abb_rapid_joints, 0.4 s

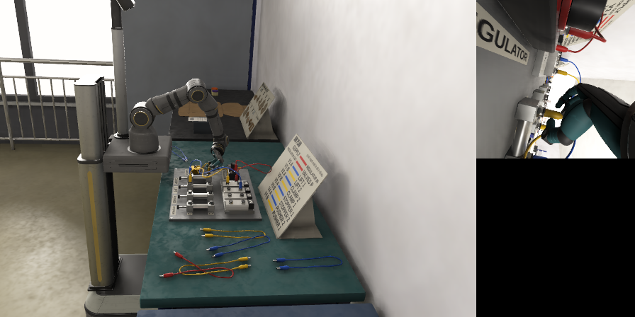R joints 2 56 19 105 111 -99 -72, 353 -89 68, -68 -55 -49, 50 -83 25, 14, tips 14 21 90, 14 58 91, 5 37 62. Torso joints 593. Base. Camera 295 -1745 832, 11 92 -39, 99 -9 6
MoveAbsJ [1.9,56.4,19.3,105.0,111.2,-98.6,-71.9], vmax, fine, tool0;
g_MoveTo 13.6;
Set_thumb [13.9,21.1,90.3];
Set_index [14.2,57.8,91.2];
Set_middle [5.4,36.7,62.0];
Set_torso [593.4];
Set_base [0.0,0.0,0.0];

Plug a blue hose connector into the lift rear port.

MoveAbsJ [1.6,51.1,21.6,101.3,114.3,-102.4,-77.2], vmax, fine, tool0;
g_MoveTo 13.5;
Set_thumb [13.6,21.0,89.9];
Set_index [14.0,58.1,91.2];
Set_middle [5.4,36.8,61.6];
Set_base [0.1,0.0,0.0];
